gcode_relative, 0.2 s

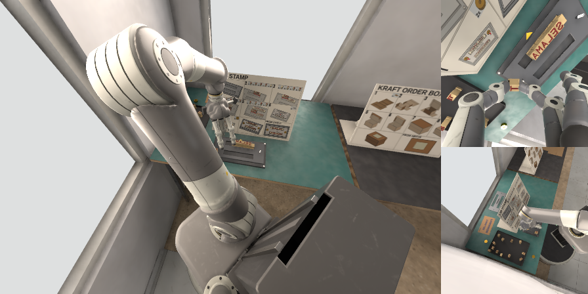R 385 -239 91, -14 5 -99, -94 31 15, 15, tips 0 -21 176, 30 98 175, 0 17 178, -30 98 175. Base. Head -42 54. Camera -6 108 678, 43 -40 -81, -67 -74 0

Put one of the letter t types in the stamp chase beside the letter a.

G91 G1 X-26.2 Y-16.5 Z-0.2 A0.3 B1.1 C-19.0 S0.2
M100 (index) 0.0 -3.0 1.7
M100 (ring) 0.0 -2.8 1.1
